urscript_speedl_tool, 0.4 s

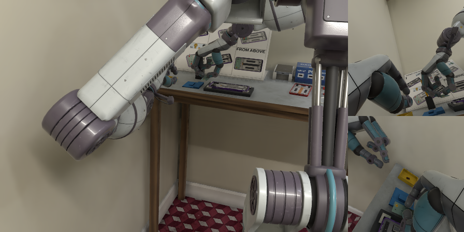R 142 394 1438, -3 100 1, -92 -3 40, 0, tips 24 44 133, 27 71 135, 8 56 81. L 11 367 1350, 44 36 82, 4 91 -42, 0, tips 22 -45 154, 25 -71 155, 9 -55 93. Base. Camera 1254, 1 37 93, 100 -3 0

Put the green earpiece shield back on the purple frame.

speedl(in_tool([-0.001, -0.059, -0.001, 0.02, 0.00, -0.08]), a=5) # right
rq_move(255) # right
set_thumb([0.000, 0.000, 0.000]) # right
set_index([0.000, 0.000, 0.000]) # right
set_middle([0.000, 0.000, 0.000]) # right
speedl(in_tool([0.000, 0.000, 0.000, 0.00, 0.00, 0.00]), a=5) # left
rq_move(254) # left
set_thumb([0.000, 0.000, 0.000]) # left
set_index([0.000, 0.000, 0.000]) # left
set_middle([0.000, 0.000, 0.000]) # left
set_base([0.000, 0.000, 0.000])
